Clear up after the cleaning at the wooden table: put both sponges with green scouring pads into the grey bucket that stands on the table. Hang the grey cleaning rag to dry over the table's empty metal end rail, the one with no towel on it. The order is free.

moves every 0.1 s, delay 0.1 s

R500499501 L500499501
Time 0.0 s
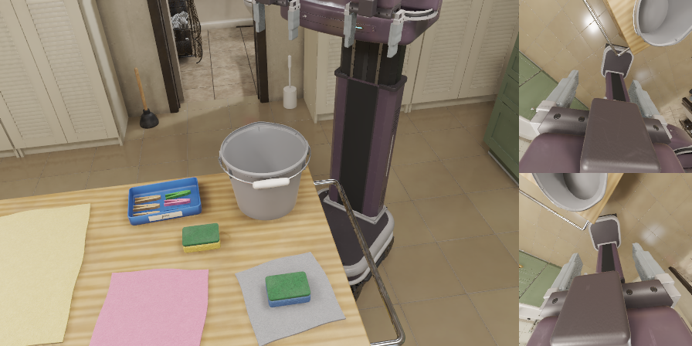C539 R505611526500600501420500561094e516505575 L558605484501600501421500561094e586503528

R500500501 L500500501
R500504501e500504500 L500504501e500504500
R501509501e500510501 L501509502e500510501
R501513501e500514501 L501513502e501514501
R500516502e500517501 L500516501e500518501
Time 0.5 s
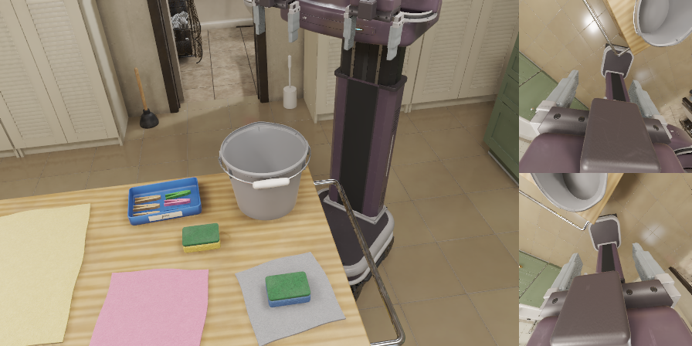C539 R505614526500600501420500561094e516509575 L558609484501600501421500561094e586506528

R500521502e500520500 L500520501e500520500
R500525501e500523498 L500524501e499522498
R500525501e500523497 L500525501e499522498
R500523501e500522498 L500523501e499522499
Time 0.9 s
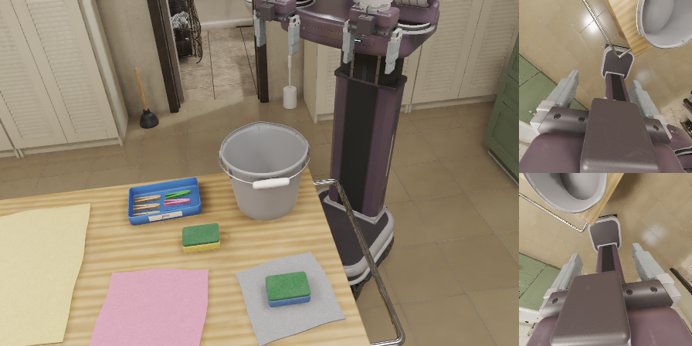C539 R505624526500600501420500561094e516518574 L558618484501600501421500561094e585516527

R501521501e500521500 L500521501e500521500
R501520501e500521501 L501520501e500521500
R500520501e500521501 L501520502e500521501
R500521501e500521500 L500521502e500521500
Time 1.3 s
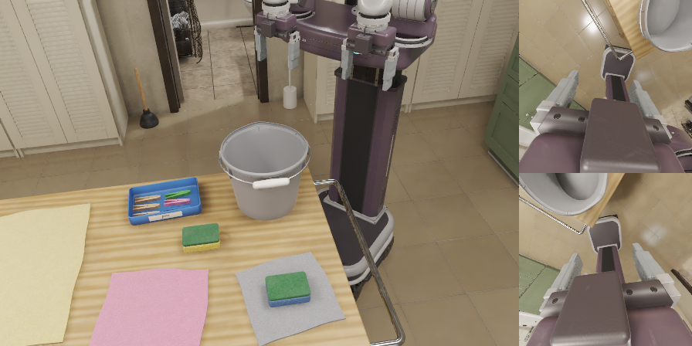C539 R505633526500600501420500561094e516528574 L558628484500600501421500561094e585525527

R500519502e500520501 L500520501e500521501
R500520501e500521501 L500520501e500521500
R501521501e500522500 L501521501e500521500
R501520501e500521500 L501520501e500521501
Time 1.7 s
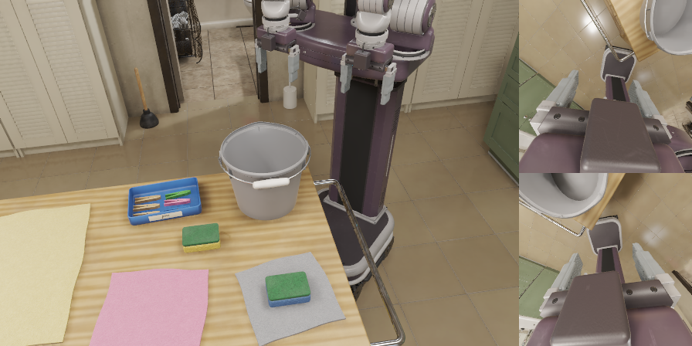C539 R505643526500600501420500561094e516537574 L558637484500600501421500561094e585534527

R500520501e500520500 L500520501e500521501
R500520502e500521500 L500520502e500521501
R500520501e500521501 L500520501e500521501
R500521501e500521500 L500520501e500521500
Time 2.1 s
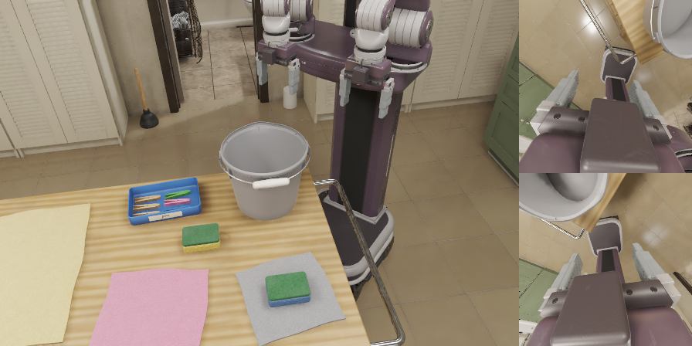C539 R505652526500600501420500561094e516546574 L558646484501600501421500561094e585543527

R500521501e500521500 L500520501e500521500
R501520501e500521501 L500520501e500521500
R501519501e500521501 L501519501e501521501
R500520501e500521501 L501520501e500521501
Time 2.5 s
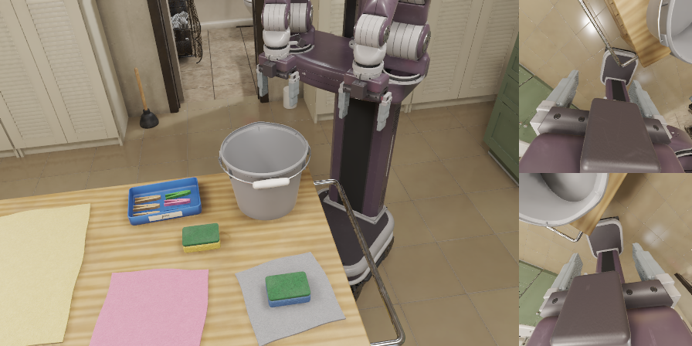C539 R506662526500600501420500561094e516555574 L558657484501600501421500561094e585552527

R500521501e500522500 L500521501e500521500
R500521501e500521500 L500521501e500521500
R500520501e500520500 L500520502e500521501
R500519501e500520501 L500519501e501521501
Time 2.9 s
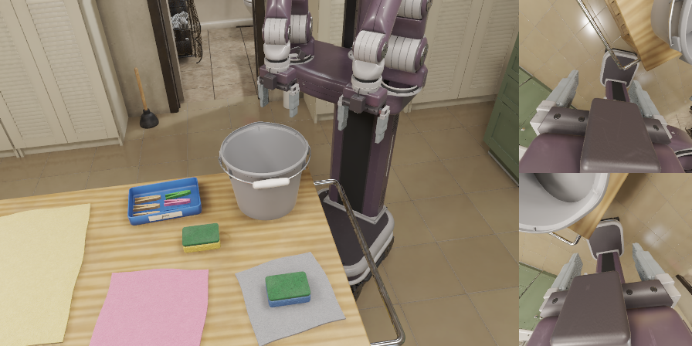C539 R505670526500600501420500561094e516564574 L558665484501600501421500561094e585562527

R501517501e501520503 L500516501e501520502
R501514502e501519504 L500513501e502518504
R500509501e501512503 L500509501e501513502
R500504501e500506501 L501504501e500506501
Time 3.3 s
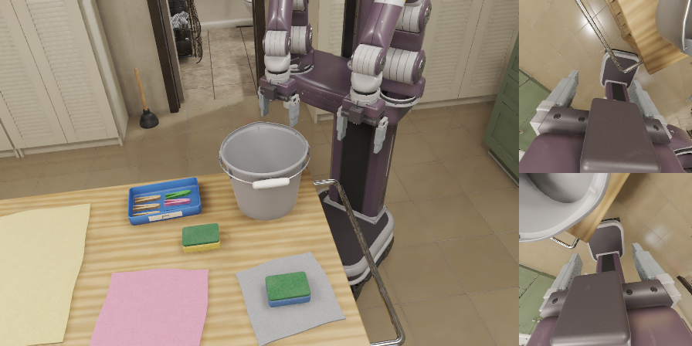C539 R505677526500600501420500561094e516572575 L558672484501600501421500561094e586569528

L501501501
hold
hold
R500498501
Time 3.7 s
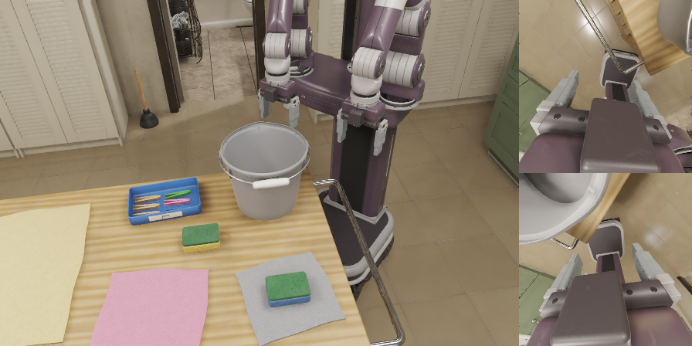C539 R505678526500600501420500561094e516572575 L558672484500600501421500561094e586570528

R497488502497498500500
R493476502495495500500
R487465498493493499500
R481460491491492499500
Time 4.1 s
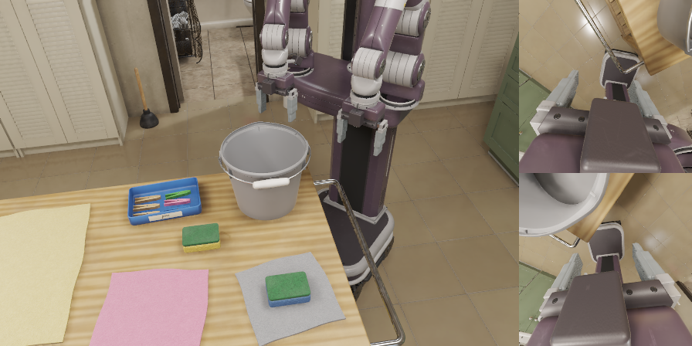C539 R502668526501600494417504555094e517569583 L558672484500600501421500561094e586570528

R475463479490491500500
R471470469490492501500
R468480462490493501500
R467488458491493502500
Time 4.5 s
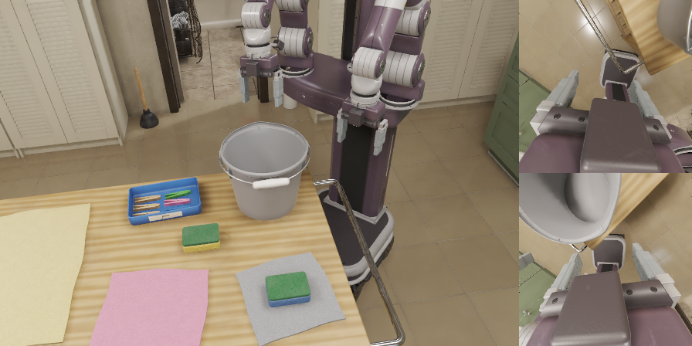C539 R488655512502597478410512542094e514569583 L558672484500600501421500561094e586570528

R468493456491494502500
R469495455491495502500
R469496455491495502500
R469497455491494502500
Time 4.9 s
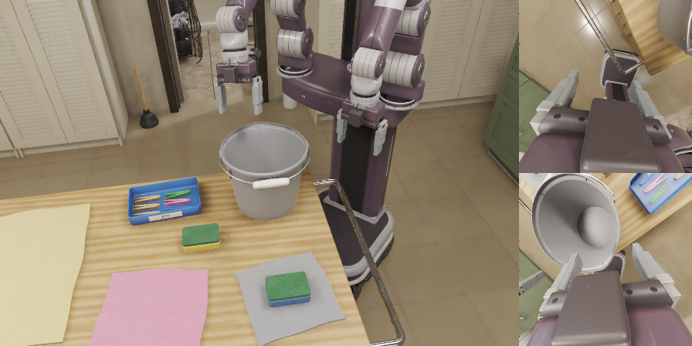C539 R476653495502595468407514534094e506575571 L558672484500600501421500561094e586570528

R469498455490494502500
R470499455490494502500 L500499501
R471502455490494503500
R472506454490494503500
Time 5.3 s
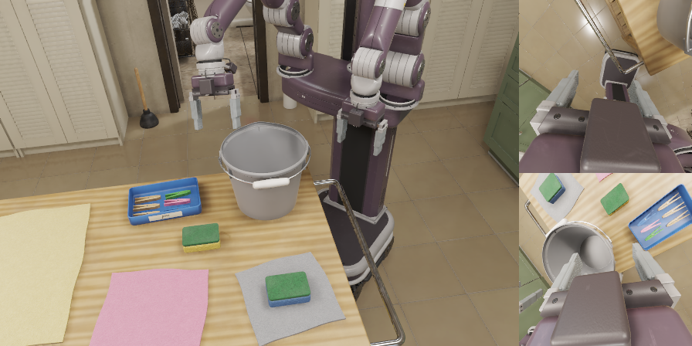C539 R462653476503590457404515523094e496585559 L558672484500600501421500561094e586569528

R474513455490494503500
R477520457490493503500
R482529460491492503500
R487536463491492504500
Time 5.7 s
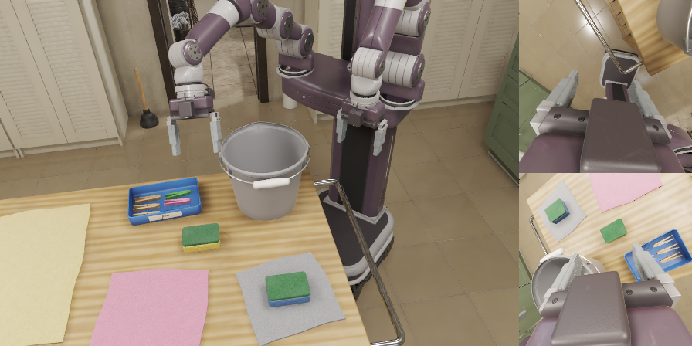C539 R452661458505585447401513510094e486603546 L558672484500600501421500561094e586569528

R492541468491492504500
R497545473492491504500
R501547477493492504500
R505548481493492505500
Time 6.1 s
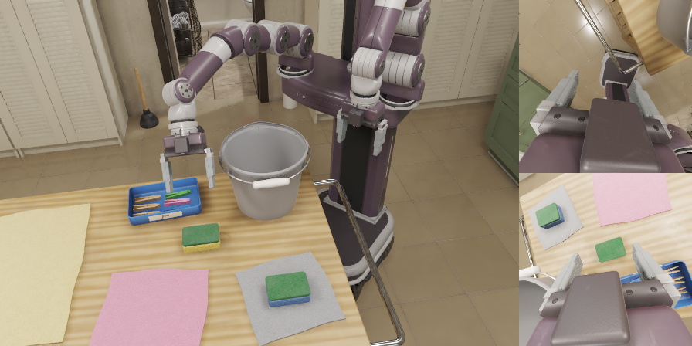C539 R449680446508579440400507497094e482622538 L558672484500600501421500561094e586569528

R509543486493493504500
R510536491494494503500
R509526494496496503500
R508519497497498502500
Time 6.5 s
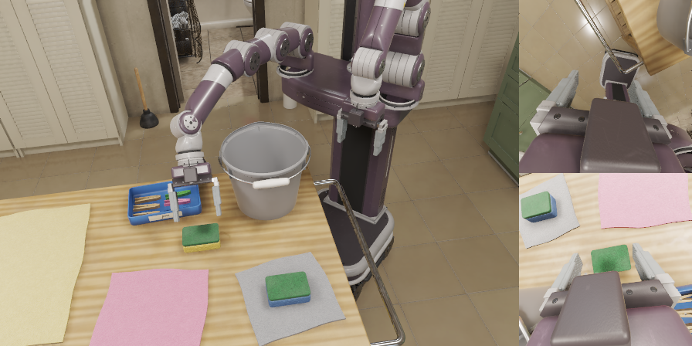C539 R453695441510575435401501487094e482631536 L558672484501600501421500561094e586569528

R505509499498499501500
hold
hold
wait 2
R501499502
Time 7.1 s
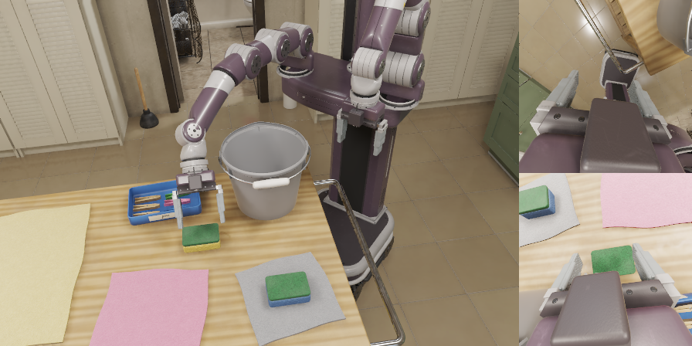C539 R454698440510574434401500486094e482632535 L558672484501600501421500561094e586569528

hold
R501498502
hold
hold
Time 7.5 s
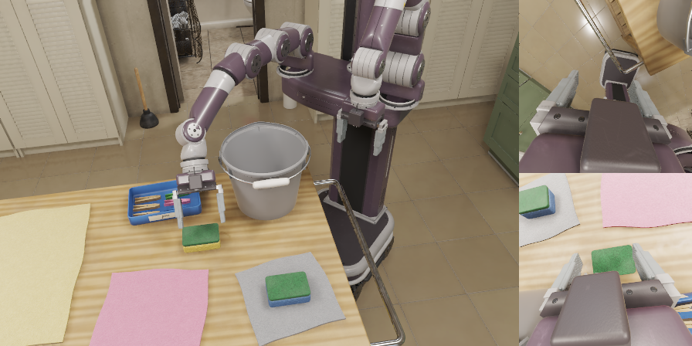C539 R454697441509574434401500486094e482631535 L558672484501600501421500561094e586569528

hold
R496503504501499500500
R493507506502499501500
R493509506502499501500
R495509504
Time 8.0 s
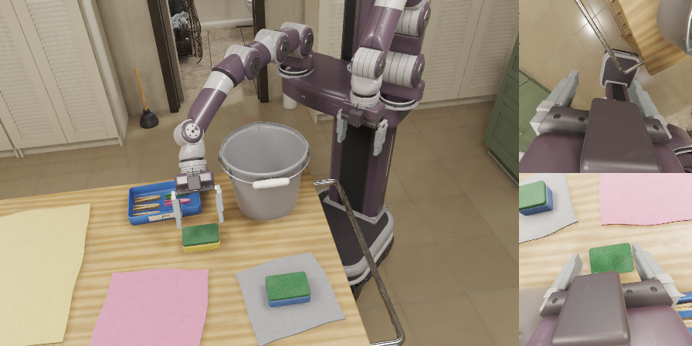C539 R452699442510575435401500485094e481634536 L558672484501600501421500561094e586569528

R498509502
R500510501
R501511501
R501511501
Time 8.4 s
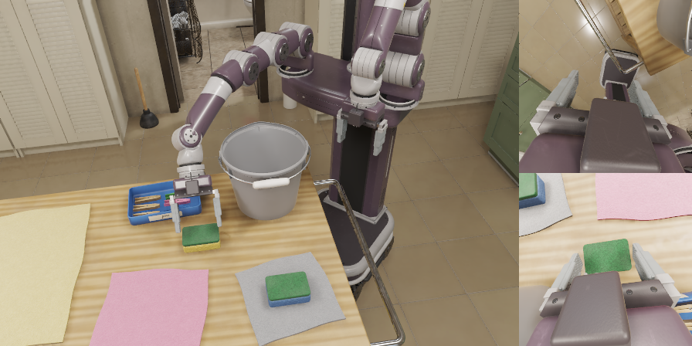C539 R451704442510576436401500484094e481638535 L558672484501600501421500561094e586569528

R500511501
R500511502
R500511502
R500509501
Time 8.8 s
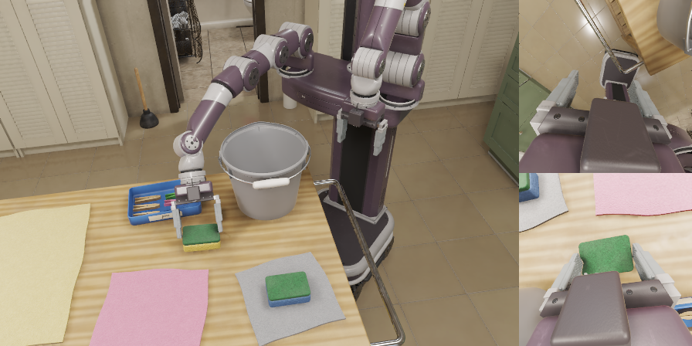C539 R451710443510576436401500484094e480642535 L558672484500600501421500561094e586569528

R500506501
R500505501
hold
hold
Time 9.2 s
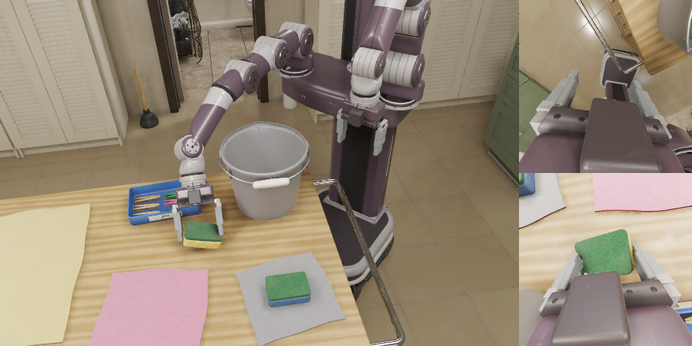C539 R451711442511576436401500484094e480644535 L558672484500600501421500561094e586569528

hold
R500500501500500501478
hold
hold
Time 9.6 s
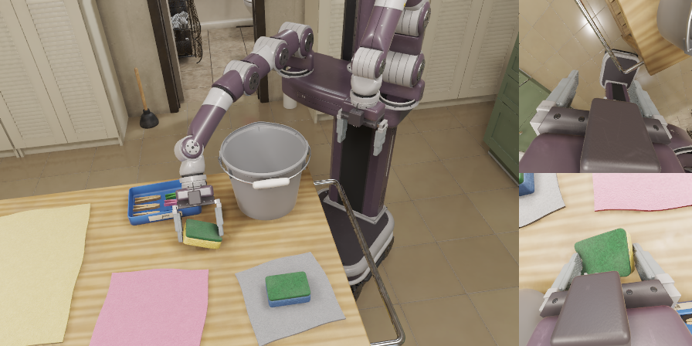C539 R452711442510576436401500484078e480644535 L558672484501600501421500561094e586569528

hold
R499500501
R499500501500500500497
hold
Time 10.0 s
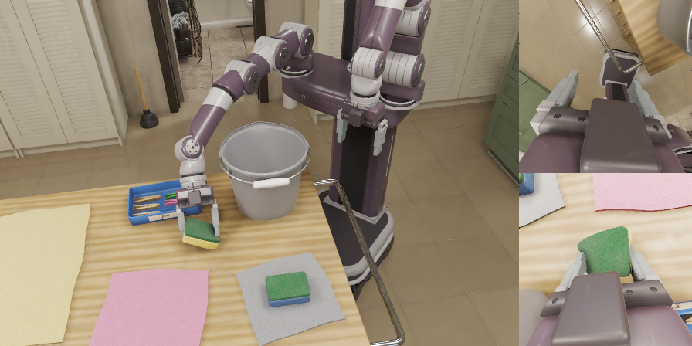C539 R451711442511576436401501484073e480645535 L558672484500600501421500561094e586569528

hold
hold
R502500502499500501500
R504500504499499502500
R506500506499497502500
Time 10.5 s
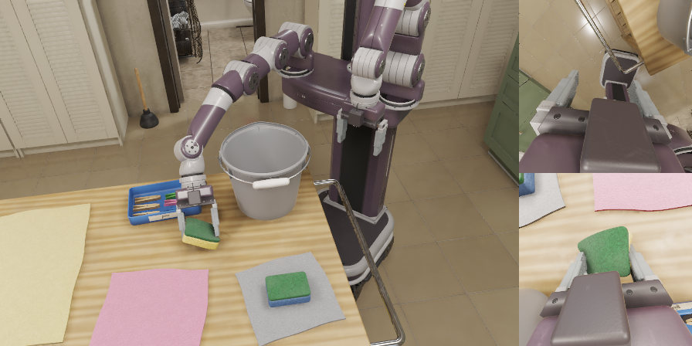C539 R452711443511575435401500484073e480642535 L558672484501600501421500561094e586569528

R508500507500496501500
R508500507500496500500
R508499506500495500509
R506500505
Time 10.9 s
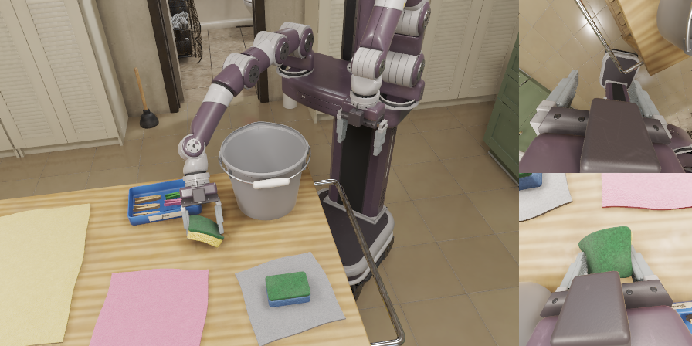C539 R455712445514575435402499478072e481638536 L558672484501600501421500561094e586569528

R504499504501498500518
R503498503
R501496501500499500500
R501494501
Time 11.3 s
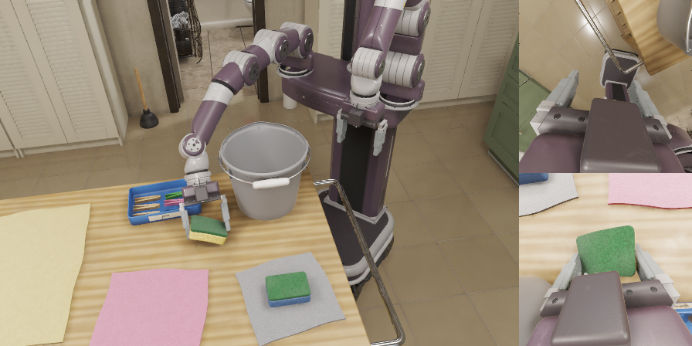C539 R456711446516575436403499475092e481637536 L558672484501600501421500561094e586569528

R501491501
R501488501
R500486502
R498487504
